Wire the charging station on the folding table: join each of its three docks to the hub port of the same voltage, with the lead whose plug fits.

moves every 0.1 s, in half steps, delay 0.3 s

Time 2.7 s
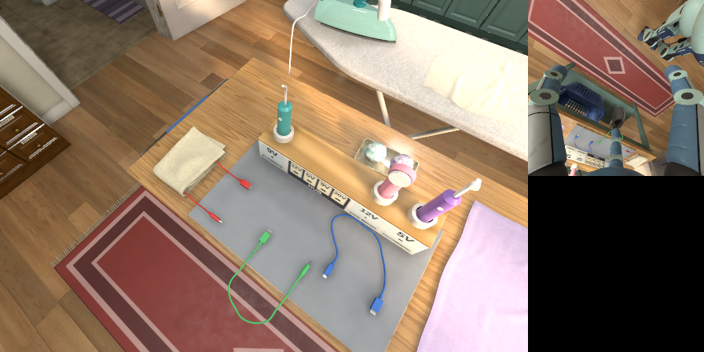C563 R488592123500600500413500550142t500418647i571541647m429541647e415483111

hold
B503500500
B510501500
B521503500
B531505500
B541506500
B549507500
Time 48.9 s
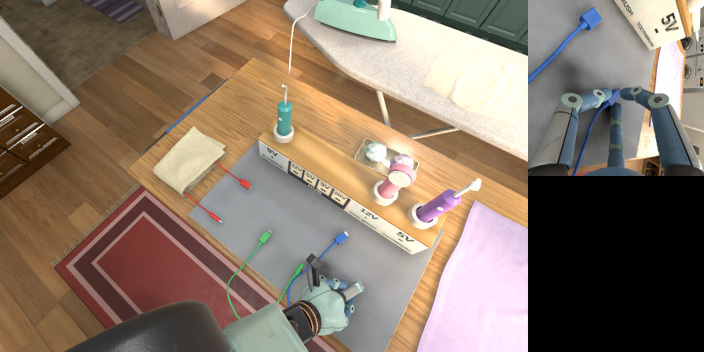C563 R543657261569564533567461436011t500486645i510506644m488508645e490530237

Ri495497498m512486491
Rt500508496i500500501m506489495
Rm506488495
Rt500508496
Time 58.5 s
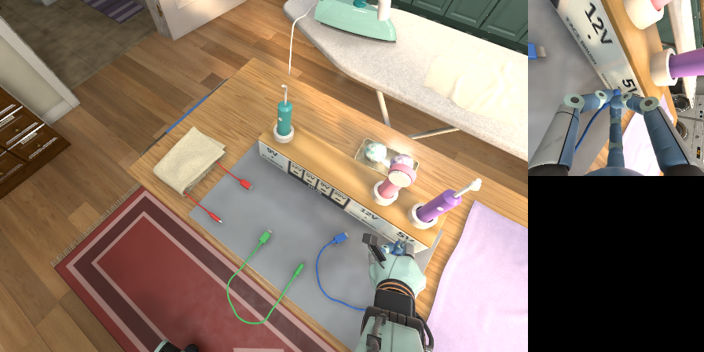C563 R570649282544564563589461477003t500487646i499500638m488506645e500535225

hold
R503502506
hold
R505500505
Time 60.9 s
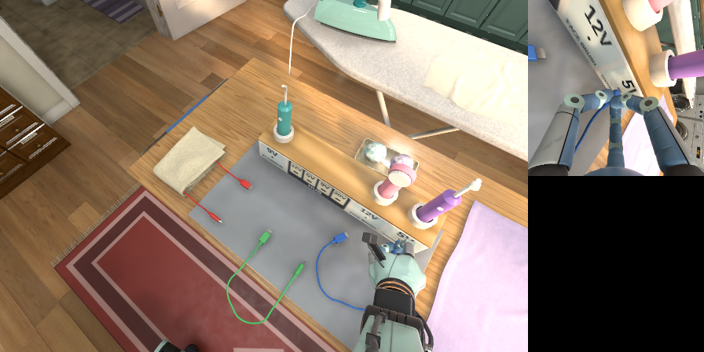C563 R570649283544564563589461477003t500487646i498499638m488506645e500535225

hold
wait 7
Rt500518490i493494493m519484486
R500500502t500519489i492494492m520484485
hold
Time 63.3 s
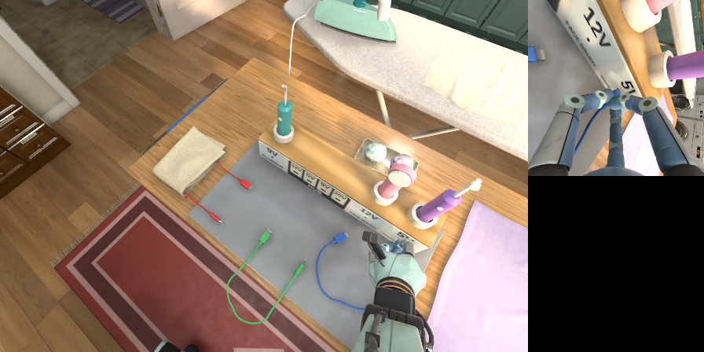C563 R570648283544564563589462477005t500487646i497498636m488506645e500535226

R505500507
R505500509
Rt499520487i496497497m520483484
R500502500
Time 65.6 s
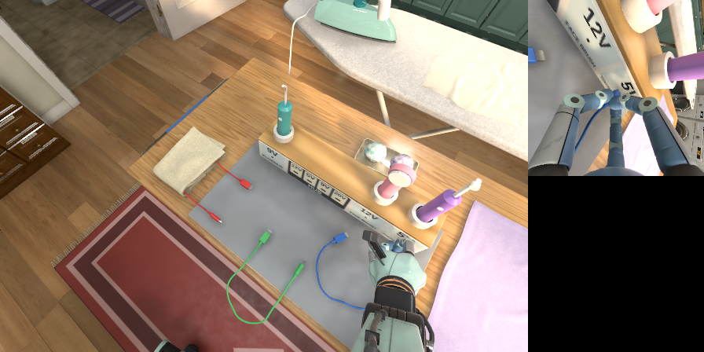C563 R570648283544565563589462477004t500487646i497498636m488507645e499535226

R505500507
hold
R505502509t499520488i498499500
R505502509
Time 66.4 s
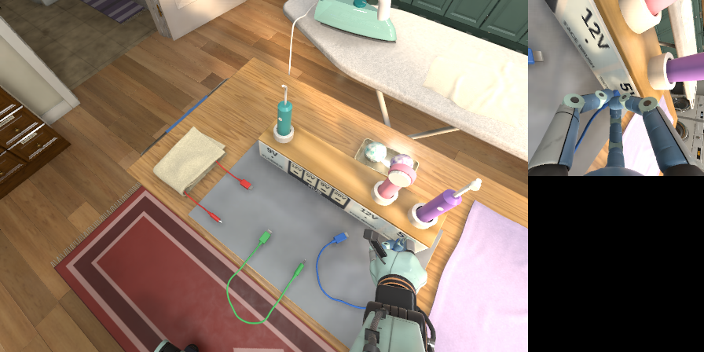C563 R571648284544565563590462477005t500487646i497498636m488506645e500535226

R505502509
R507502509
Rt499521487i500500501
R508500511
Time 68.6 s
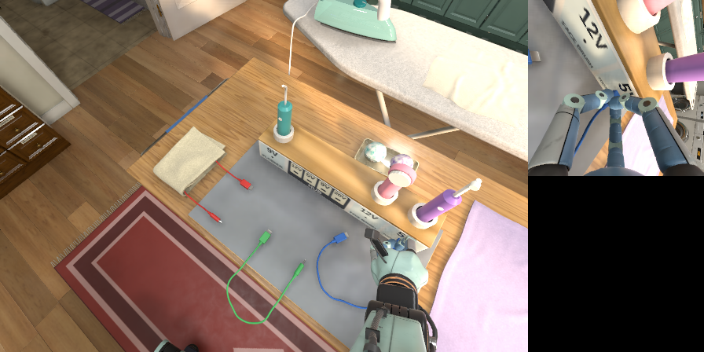C563 R571648284544565563590462477004t500487646i497498637m488506645e500535226

Rt499522487
Rt499521487
Rt499521488
Rt498521488
Rt498521488
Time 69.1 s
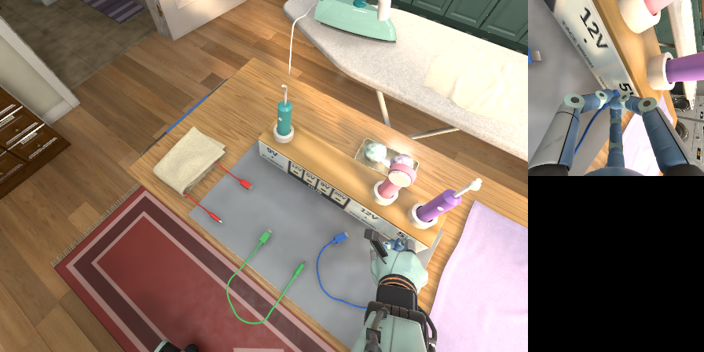C563 R571648284544564563589462477004t500488646i497499638m488507645e500535226

R500500502t498520487
Rt498520487
R500500500t498521487
Rt498520488
Rt498519489i502500502m520482484
R498500498t498514492i508504505m514485489
Rt498515491m515484488
Rt499517490i498498498m518484486
Rt499519489i493496494m520483484
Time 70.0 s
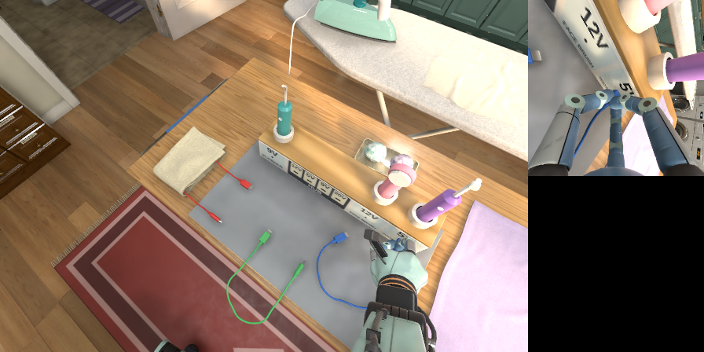C563 R571648284544564563589462477004t500488646i497499638m488507645e500535226

Rt499518489i492495493
Rt499518489
Rt499518489i495496496
hold
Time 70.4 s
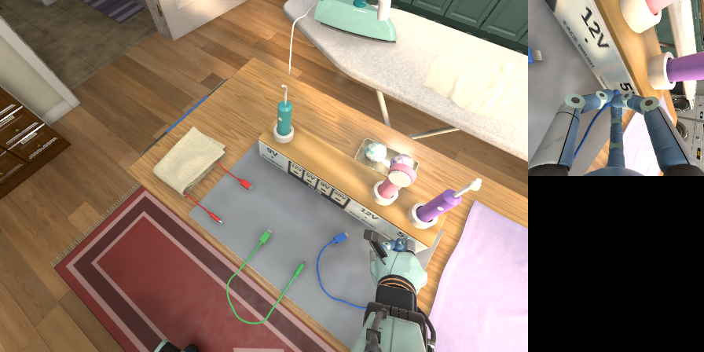C563 R571648284544564563589462477002t500488646i499500639m489508645e500535226

hold
Rt499512494i497498498m514489491
R500500500t500503498i499499499m503497498
Rt500499500i501501500m499501500
R498498498t500497500i503502500m498501500
R495498495t500499500i502501501m500500499
R493496491t500498500i503501501m499500500
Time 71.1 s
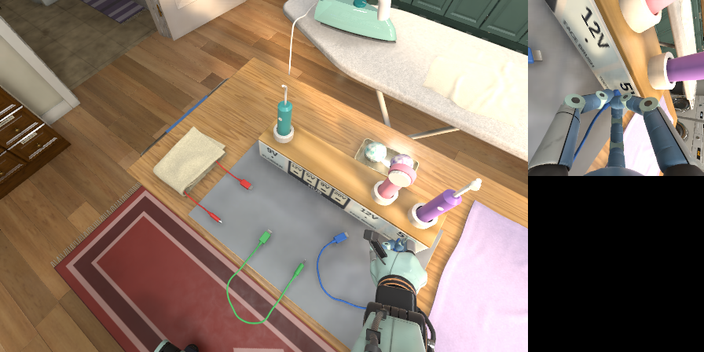C563 R571648284544564563589462477004t500487646i498500638m488509645e500535226

R488490486t500498500i502501501m498501500
R482480476i502501500m498501500
R480472473t500498500i509505504m499500501
R487482482t500498501i511506506m499499501
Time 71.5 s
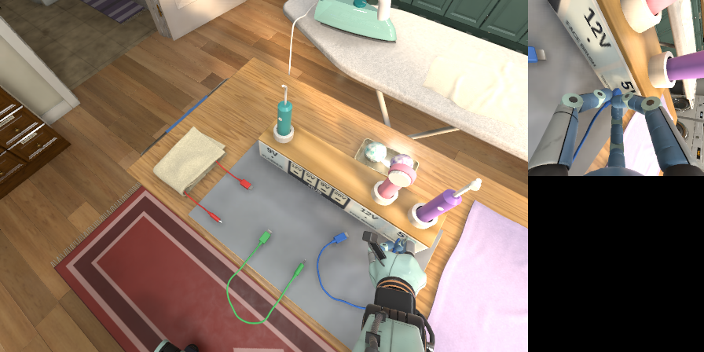C563 R570648282544564563589462477006t500485646i501501639m487510645e499533225

Ri512506506m498499501
R500502500t500498500i508504504
Rt500499500i505503502
R494500501500502500500t500498500i504502501m499501500
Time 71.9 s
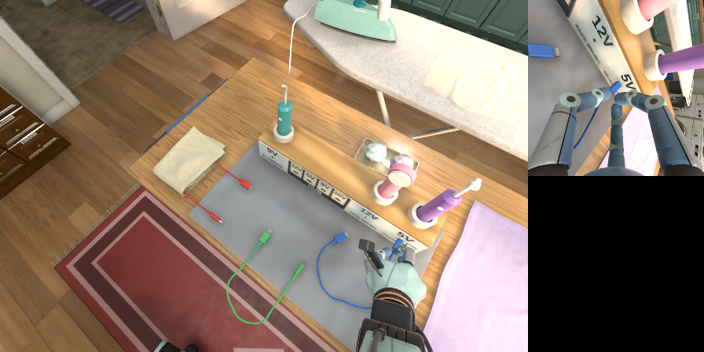C563 R566643278544564563589462477016t500482646i509506643m485510646e498529223

R476500504502510500500t500499500
R458500506504516497500t500499500i502501501m498501500
R453500507504518497500t500499500
R453502509502520498500
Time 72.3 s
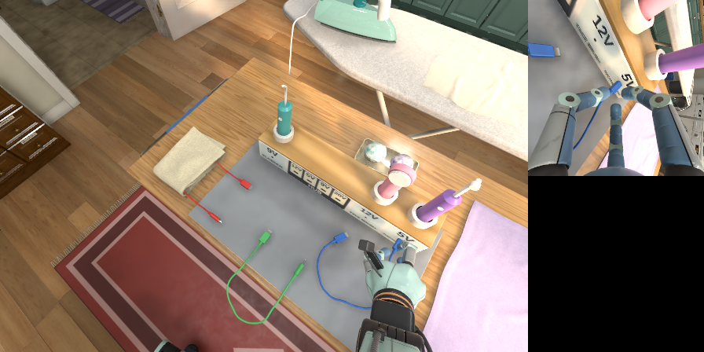C563 R566644278545564562589462476023t500480647i516509646m483510646e496528224

R455506511502520498500i501500500
R460508514500520498500
R462512516500520500500
R460514516500520500500
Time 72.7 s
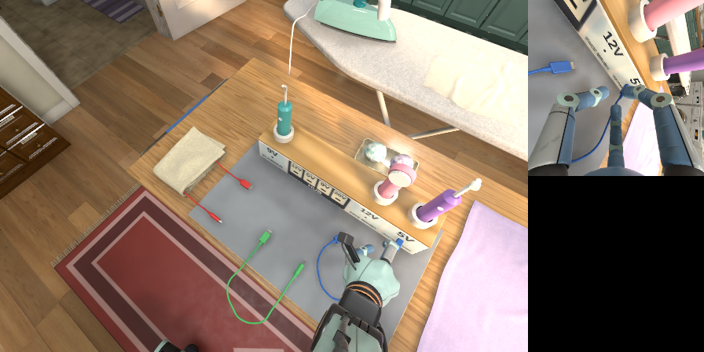C563 R556644280554562557584461463026t500479647i518510647m482510646e491525230

R460516516500520500500
R460516516500522500500
R464518518500522500500
R466520517500520500500
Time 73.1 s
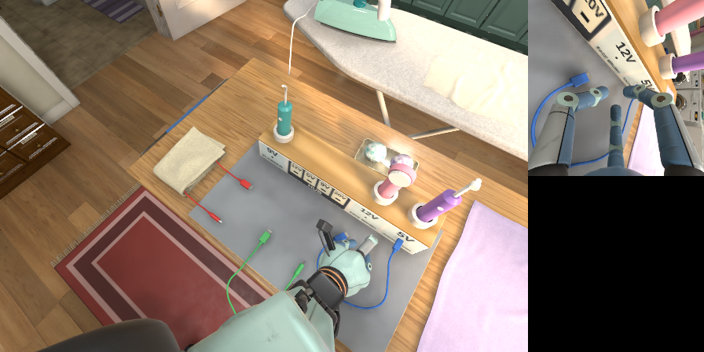C563 R548646283562562548578461450026t500479647i518510647m482510646e485525239

R468524519500520500500
R474524518500518500500
R486514512
hold
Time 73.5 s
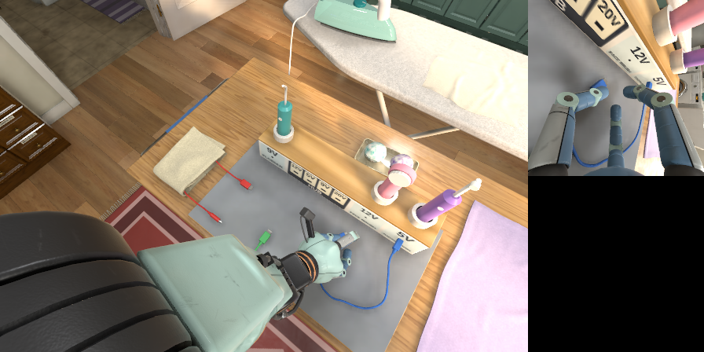C563 R540651286569562538569461439026t500479647i518510647m482510646e479529248

R500500500
hold
hold
hold
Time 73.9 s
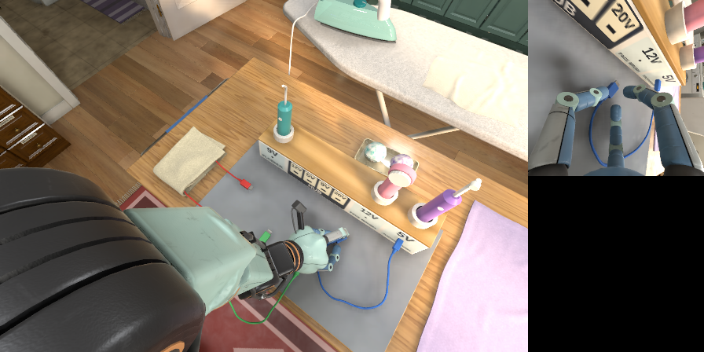C563 R537653288571562534565461435026t500479647i518510647m482510646e477530250

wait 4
R504502501
R507504503
R509504503
R509504505
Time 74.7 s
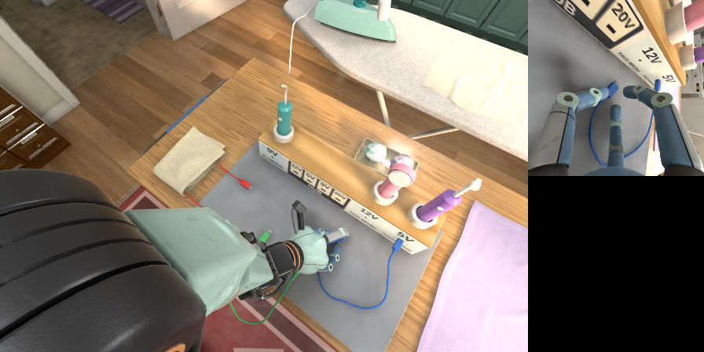C563 R538653288571562534565461435026t500479647i518510647m482510646e478531250

R509504505
R507504503
R507504503
R507504505
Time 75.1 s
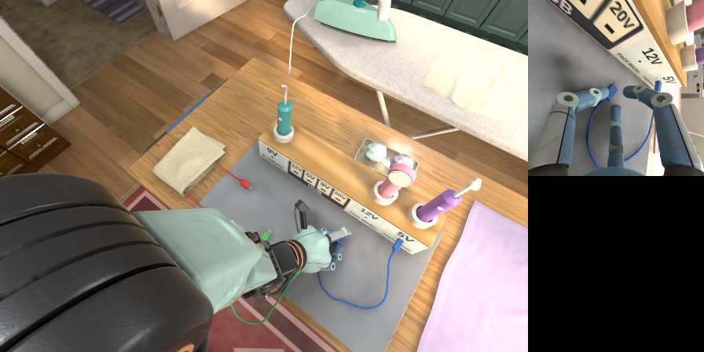C563 R539654289571562534565461435026t500479647i518510647m482510646e479532251

R505506503
R502506500
R500506500
R500504500
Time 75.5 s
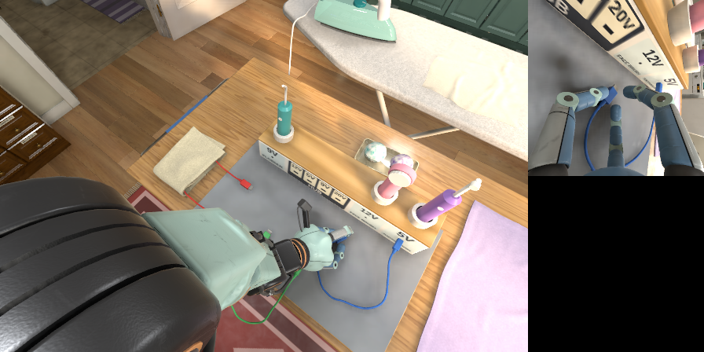C563 R541655290571562534565461435026t500479647i518510647m482510646e479533251

hold
R500502500
R500504500
R500504500
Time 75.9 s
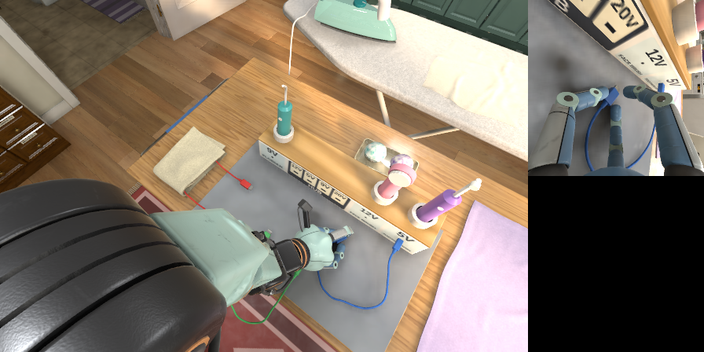C563 R541656290571562534565461435026t500479647i518510647m482510646e479534251

R500504498
R500504498
R500506500
R500500500
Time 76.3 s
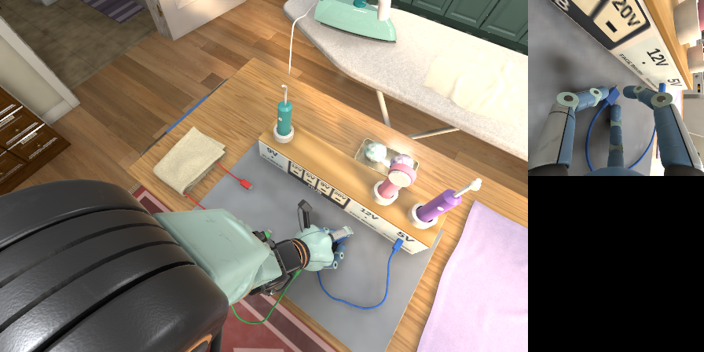C563 R541657290571562534565461435026t500479646i518510647m482510646e480534251

Rt500499501
Rt500498501
Rt500499500
Rt500499500
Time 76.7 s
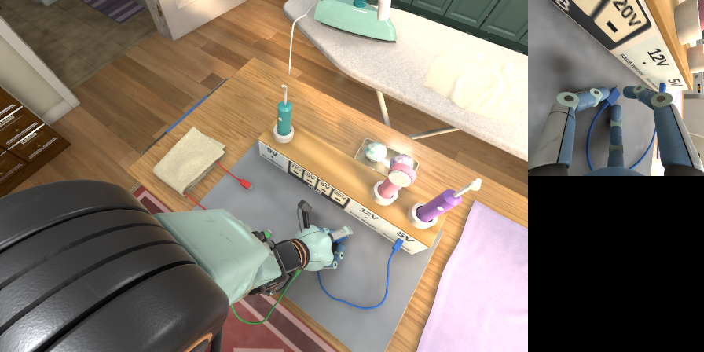C563 R541657290571562534565461435026t500480646i518510647m482511646e480534251

hold
Rt500501500i497499499m502499500
Rt500506498i491495496m508496497
Rt500512495i485491492m515492492
Rt500515493i482490490m518490490
Rt500513494m514489491
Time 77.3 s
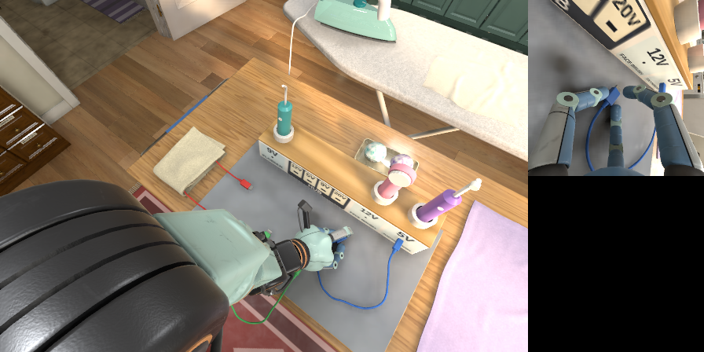C563 R541657290571562534565461435021t500481646i515509646m484509646e480534251

R498502500t500513494m511487492
Ri496498498m510485492
R500502500t500511495i499500500m508486494
Rt500508496i502502502m504488496
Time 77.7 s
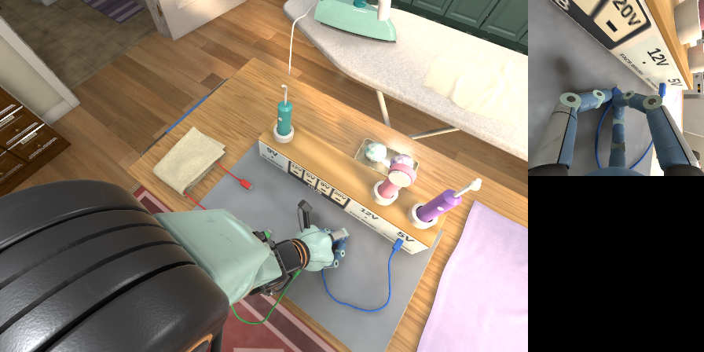C563 R541657290571562534565461435005t500485645i502501638m491511643e480535251

Rm504487495
hold
Rt500509496i499499500m505487495
hold
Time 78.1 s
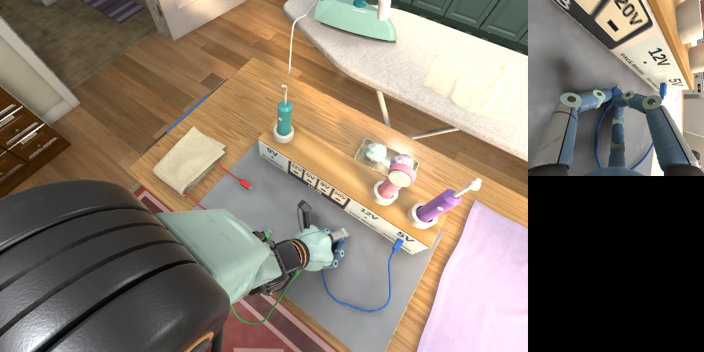C563 R541657290571562534565461435007t500484645i503502640m489510644e480535251

Rt500510495i498499499m507487494
hold
Rt500511495i499499499
Ri499499499m508487493
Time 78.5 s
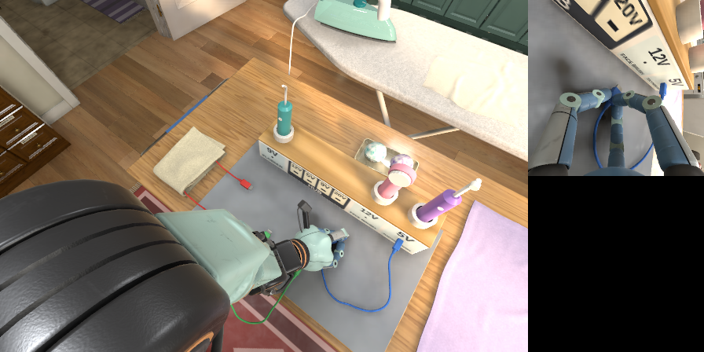C563 R541657290571562534565461435007t500484645i502501640m488509645e480535251

Rm508486493
Rt500512495i498499499m509486493
Rt500512494
Ri498499499m509485492
Rt500513493m510485491
Ri499499499m510484491
hold
Ri498499498
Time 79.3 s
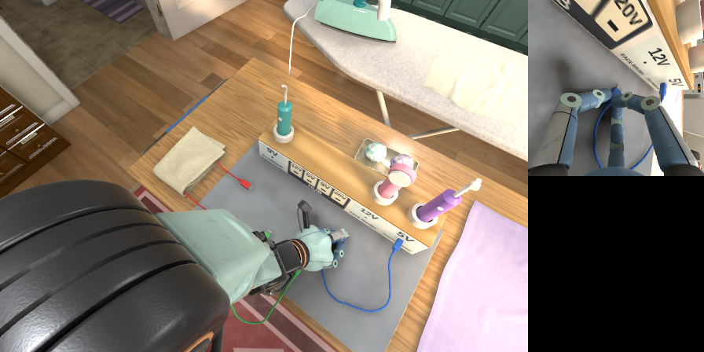C563 R541657290571562534565461435005t500484645i500500638m488509645e480535251

R500496500
R500492500
R500490498
R500488500t500513493i499500500m510483490
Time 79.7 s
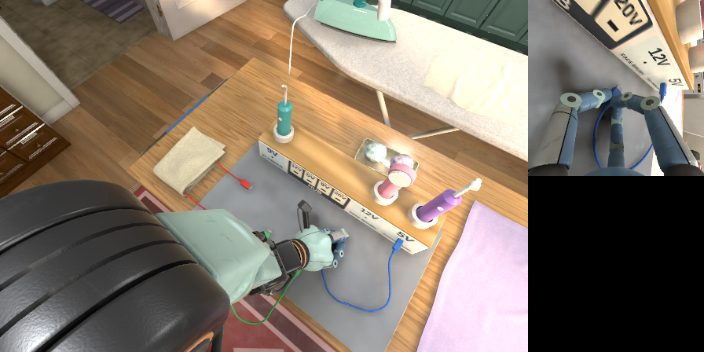C563 R541657290571562534565461435005t500484645i499499637m488509645e480535251

R500484502
R500482502
R495482505
R489484508
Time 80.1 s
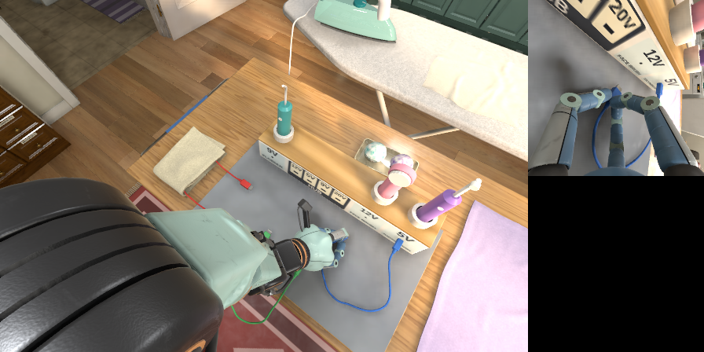C563 R541654290571562534565461435006t500484645i499499637m488508645e479532250

R491490507
R496496503
hold
hold
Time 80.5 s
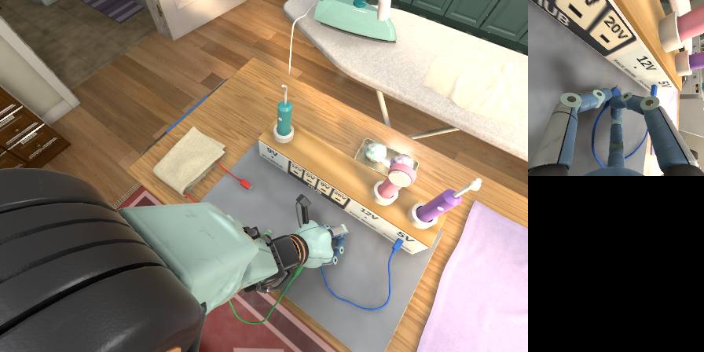C563 R539651291571562534565461435006t500484645i499499637m488508645e477529250

R489500510498492500500
R479498519498486500500
R475494524500484500500
R477494524502484500500t500514493i500501501m510482491
R477494524500484500500
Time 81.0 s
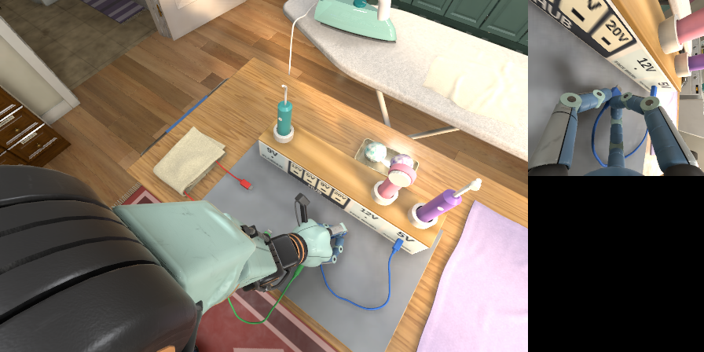C563 R538651292569562536568461438006t500484645i499499637m488508645e476529251

R477496524500484500500
R475496524500484500500t500515492i499499499m511483490
R475498524500484500500
R475496522500484500500
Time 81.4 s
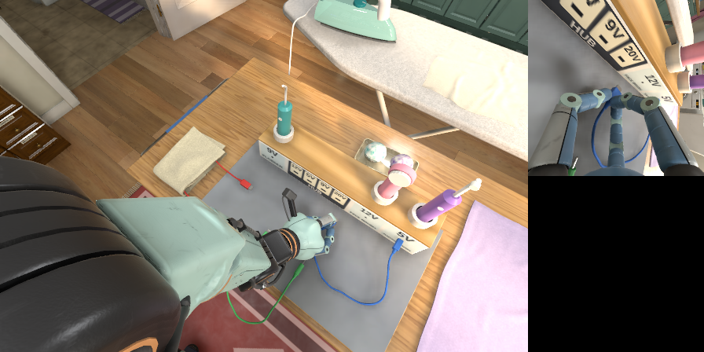C563 R532650298565562544574461446006t500484645i499500638m487508645e475528251

R477496522500484500500
R477496522500484500500
R477496524500484502500
R475496524500484502500
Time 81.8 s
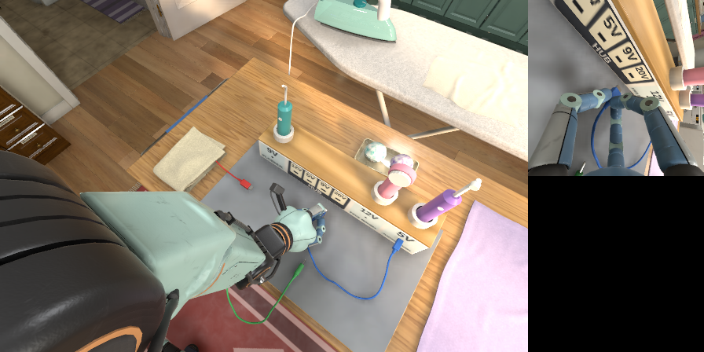C563 R527649303559562552580460455006t500484645i498499637m487508645e473527251

R475496524502486500500
R478498526502490500500
R480500527
R486500530
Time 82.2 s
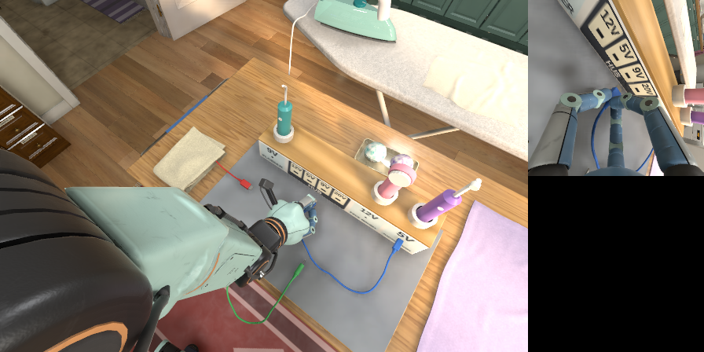C563 R521648308553562558585461465006t500484645i498499637m487508645e472526252

R492500528
R498500516
hold
R500500500
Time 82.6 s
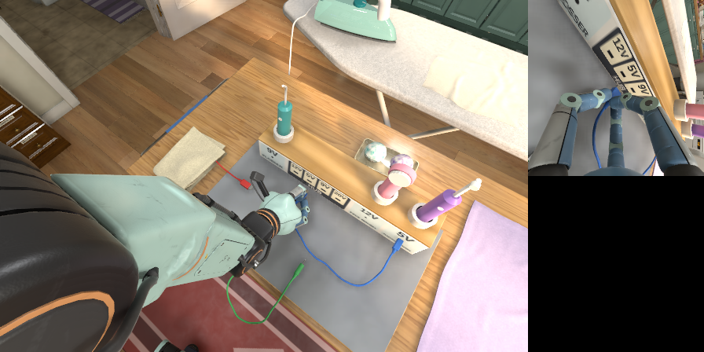C563 R518648315551562560586461467006t500484645i498499637m487508645e469527254

hold
hold
hold
hold
hold
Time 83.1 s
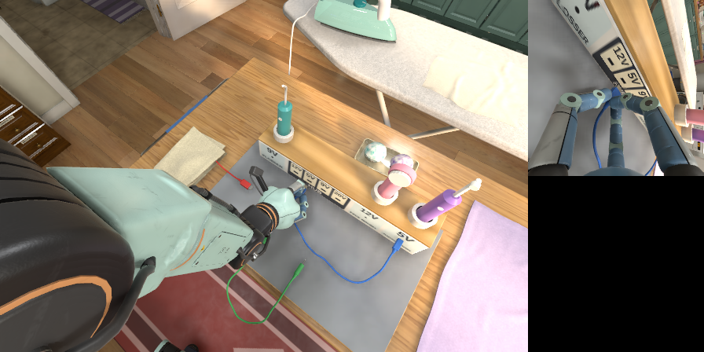C563 R518648316551562560586461467006t500484645i498499637m487508645e469527255

hold
R503500504
R503502506
R505502507
R505500507
R505500507
R505502505
R505502505
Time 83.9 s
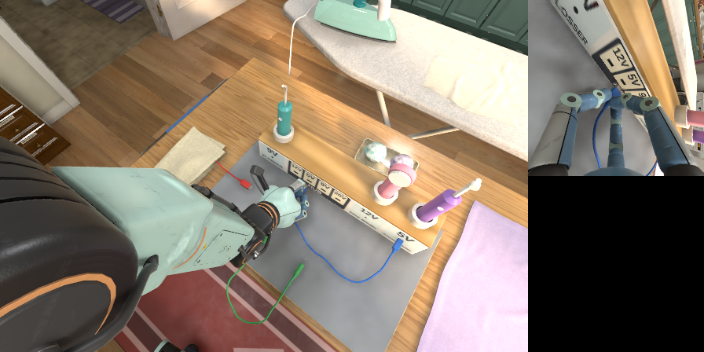C563 R519648317551562560586461467006t500484645i498499637m487508645e469528255

R505500507
hold
hold
R500500500t500514493m512483490
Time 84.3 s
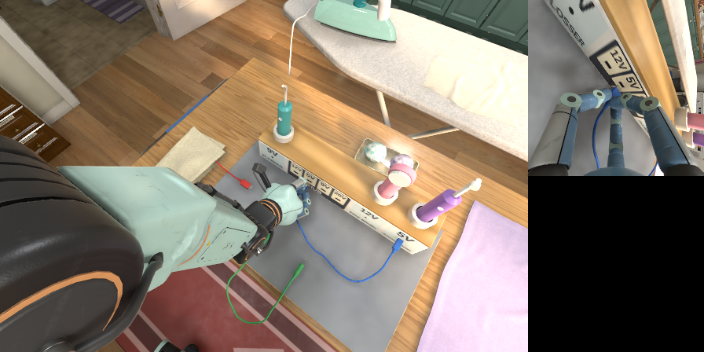C563 R520648318551562560586461467006t500484645i498499637m487508645e470529255

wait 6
Rt500516491i498498498m515482487
Rt500518490i495497496m518481485
R502500502m518480484
hold
hold
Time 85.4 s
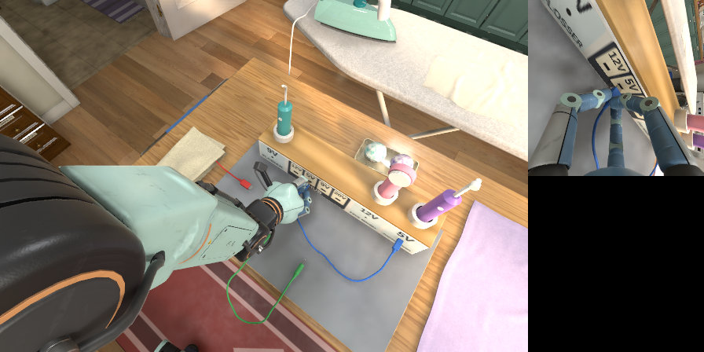C563 R520648319551562560586461467007t500484645i498499636m487508645e470529255

R500500502
R501500504
R502502502
Ri497499498
R502500502
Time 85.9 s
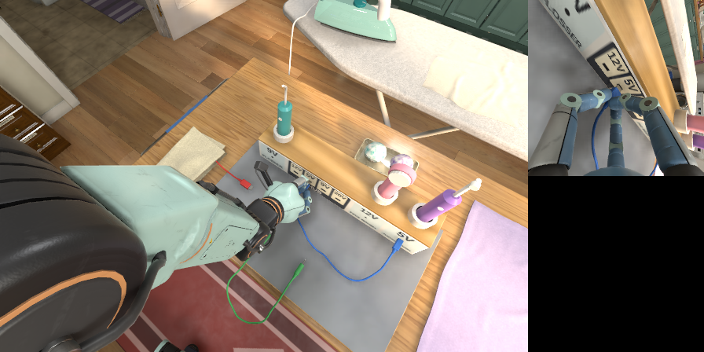C563 R520648320551562560586461467007t500484645i497498636m487508645e470529256

R503498504
hold
R503500504
R503500504
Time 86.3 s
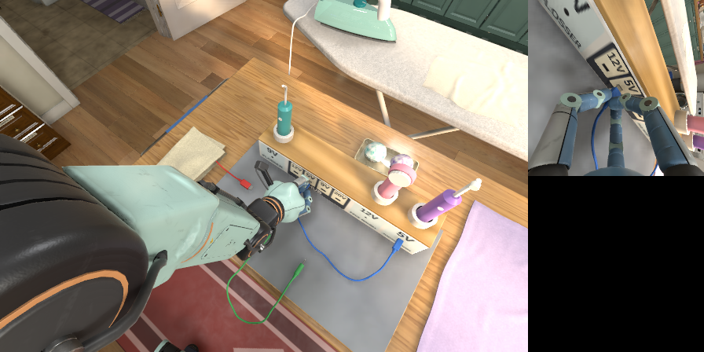C563 R520648320551562560586461467007t500484645i497498636m487508645e470529255

R503500504
R505500503
R505500505
hold
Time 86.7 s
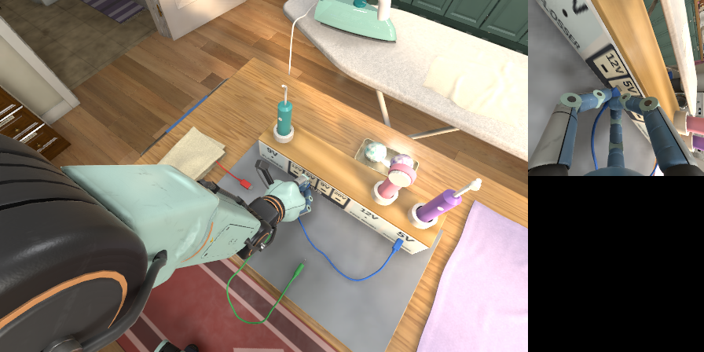C563 R521648320551562560586461467007t500484645i497498636m487508645e470529255

R505502505
hold
R505502505
Rt500519489i498500499
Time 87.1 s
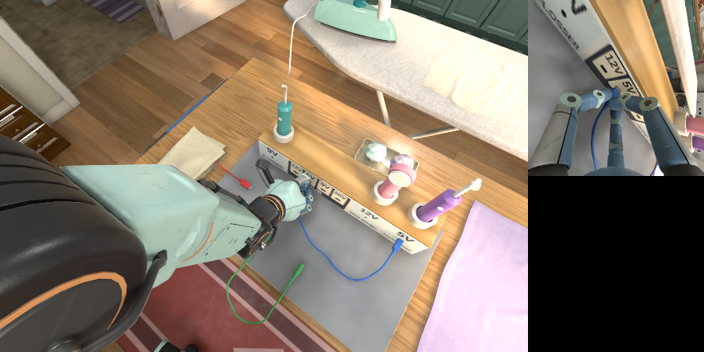C563 R521648320551562560586461467007t500484645i497498636m487507645e470529256

R505500507
R507500507
R500502500500500500500
R500502500
hold
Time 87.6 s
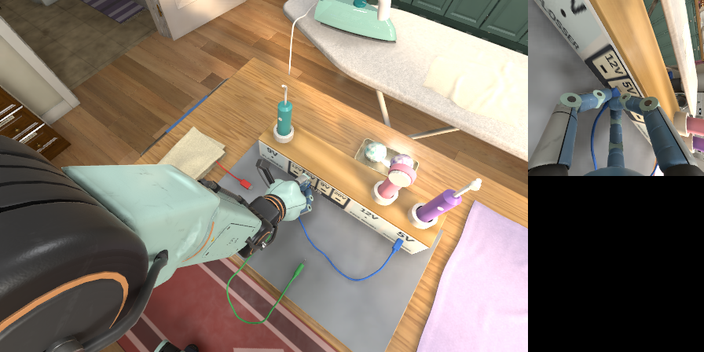C563 R521648321551562560586461467007t500485645i497498635m487507645e470529256

hold
hold
hold
hold
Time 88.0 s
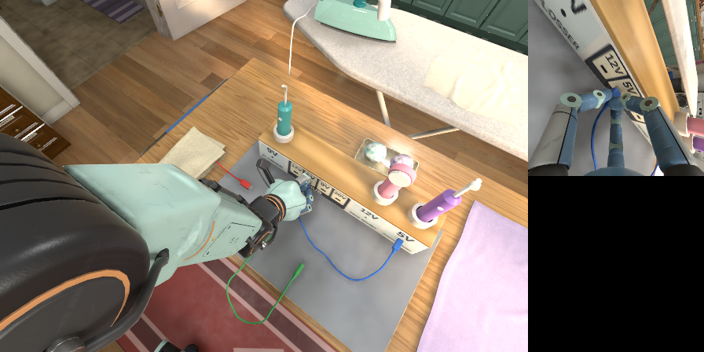C563 R521648320551562560586461467007t500485645i497499636m487508645e470529256

hold
R503498504
hold
R505500505
Ri498500500m519480484
hold
R505502507
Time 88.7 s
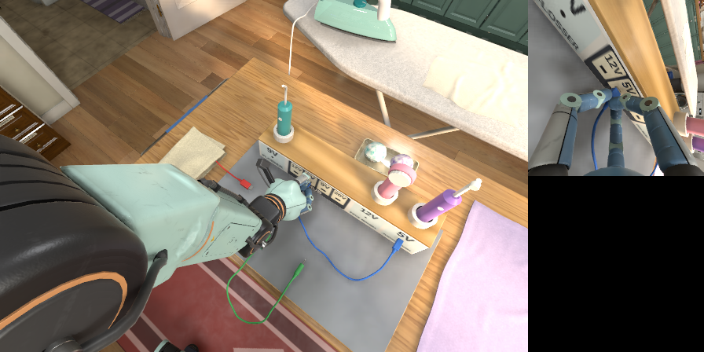C563 R521648321551562560586461467007t500485645i497499635m487508645e470529255

hold
R505502507
R505502509
hold
R505502509
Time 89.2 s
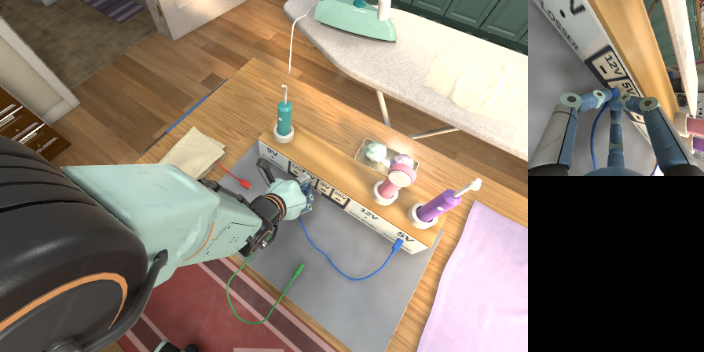C563 R521648321551562560586461467007t500485645i497498635m487508645e470529256

R505502507i499501500m518480484
R505502507
R505502507
hold
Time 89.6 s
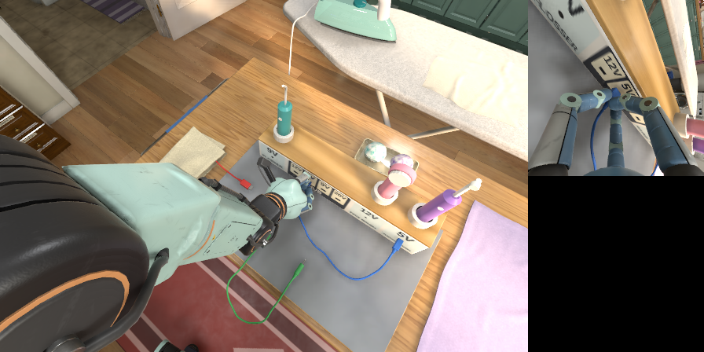C563 R522648321551562560586461467007t500485645i497498636m487508645e470530256

R505500509
hold
R507500509
R510500511
R510500511502500498500i500501501m519480484
R508500513
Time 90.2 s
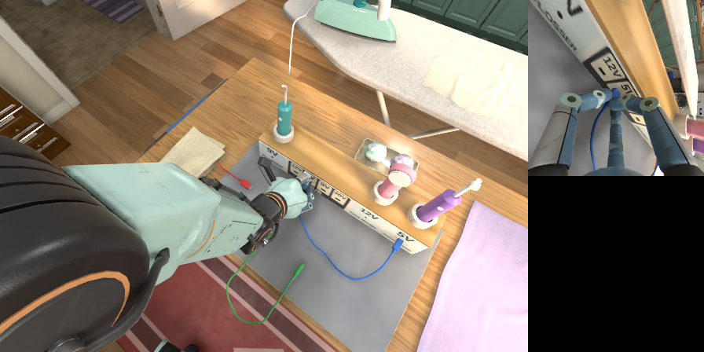C563 R522648322550563560586461468007t500485645i497499635m486508645e470530256

R508502513
hold
hold
R508500511
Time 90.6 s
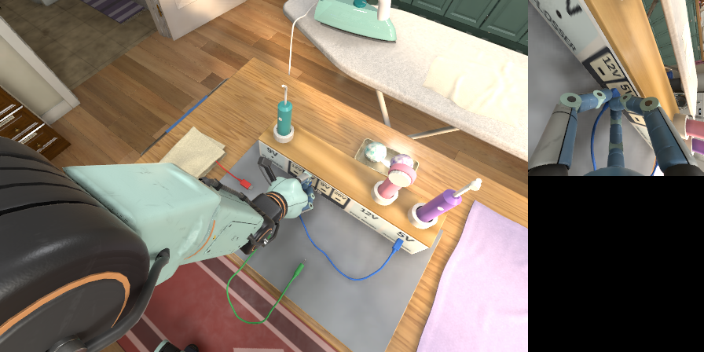C563 R522648322551562560586461468007t500485645i497499636m486508645e470530256

R505500509
R505500507
R503500508
R503500506
R501500504
